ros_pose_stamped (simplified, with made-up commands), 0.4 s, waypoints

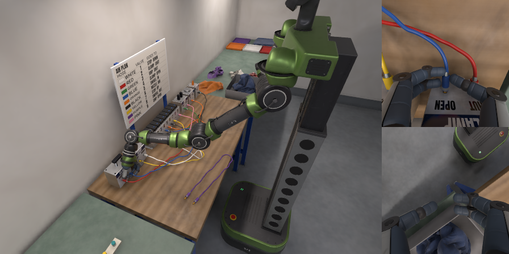R 154 -622 103, -14 10 -98, 57 82 0, 27, tips 0 -22 129, 12 21 131, -12 21 130. L 682 460 37, 0 1 -100, 5 100 1, 9, tips 0 15 130, 12 -8 132, -12 -14 130. Base. Camera 56 1011 969, 34 -71 -62, -91 -41 -3
right_pose: {position: {x: 0.1544, y: -0.6220, z: 0.1032}, orientation: {x: -0.300, y: -0.950, z: -0.027, w: 0.084}}
right_gripper: {position: 0.0265}
right_thumb: {thumb_x: 0.0000, thumb_y: -0.0222, thumb_z: 0.1294}
right_index: {index_x: 0.0115, index_y: 0.0214, index_z: 0.1309}
right_middle: {middle_x: -0.0115, middle_y: 0.0213, middle_z: 0.1303}
left_pose: {position: {x: 0.6821, y: 0.4602, z: 0.0374}, orientation: {x: -0.025, y: -1.000, z: -0.004, w: 0.002}}
left_gripper: {position: 0.0093}
left_thumb: {thumb_x: 0.0000, thumb_y: 0.0153, thumb_z: 0.1296}
left_index: {index_x: 0.0115, index_y: -0.0080, index_z: 0.1318}
left_middle: {middle_x: -0.0115, middle_y: -0.0141, middle_z: 0.1302}
base: {forward: 0.0000, left: 0.0000, turn_left: 0.000}

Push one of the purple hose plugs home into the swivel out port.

right_pose: {position: {x: 0.1542, y: -0.6218, z: 0.1034}, orientation: {x: -0.300, y: -0.950, z: -0.027, w: 0.084}}
right_gripper: {position: 0.0273}
right_thumb: {thumb_x: 0.0000, thumb_y: -0.0224, thumb_z: 0.1291}
right_index: {index_x: 0.0115, index_y: 0.0213, index_z: 0.1310}
right_middle: {middle_x: -0.0115, middle_y: 0.0216, middle_z: 0.1304}
left_pose: {position: {x: 0.6970, y: 0.4606, z: 0.0390}, orientation: {x: -0.025, y: -1.000, z: -0.003, w: 0.002}}
left_gripper: {position: 0.0000}
left_thumb: {thumb_x: 0.0000, thumb_y: 0.0022, thumb_z: 0.1210}
left_index: {index_x: 0.0115, index_y: 0.0033, index_z: 0.1244}
left_middle: {middle_x: -0.0115, middle_y: -0.0044, middle_z: 0.1252}
base: {forward: -0.0001, left: 0.0000, turn_left: 0.001}
